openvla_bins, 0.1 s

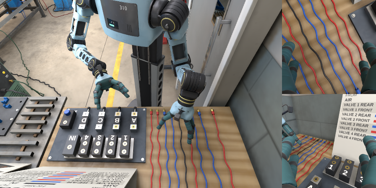R -120 18 677, 44 70 -57, -90 37 -24, 112, tips 19 -64 131, 19 64 131, -19 64 131, -19 -64 131. L 138 150 655, -17 87 45, -86 -36 36, 112, tips 19 64 131, 19 -65 131, -19 -65 131, -19 64 131. Base. Camera 1591, -6 -64 -77

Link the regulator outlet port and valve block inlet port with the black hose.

130 132 130 126 128 128 208 128 128 128 128 128 128 128 128 128 128 128 128 140 131 130 131 124 122 207 128 128 128 128 129 128 128 129 128 128 128 128 128 128 128
